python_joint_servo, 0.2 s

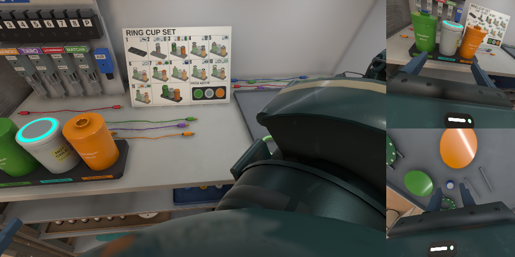R joints 96 127 -101 64 -90 82 -85, -3 -762 57, 0 0 -100, 37 -93 0, 41. L joints 49 72 -82 129 -54 -12 -63, 433 127 127, 65 -73 -18, -75 -67 0, 105. Torso joints 401. Base. Head -48 46. Camera 84 -60 481, 47 -52 -72, -74 -67 0
right.servo_j([1.669, 2.217, -1.771, 1.114, -1.572, 1.436, -1.479])
right.gripper.move(0.041)
left.servo_j([0.857, 1.261, -1.424, 2.248, -0.944, -0.216, -1.096])
left.gripper.move(0.105)
torso.move(0.401)
base.move(0.000, 0.000, 0.000)
head.move(-0.832, 0.798)

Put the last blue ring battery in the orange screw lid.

right.servo_j([1.704, 2.215, -1.843, 1.094, -1.568, 1.388, -1.492])
left.servo_j([0.856, 1.261, -1.424, 2.247, -0.945, -0.216, -1.095])
head.move(-0.831, 0.798)
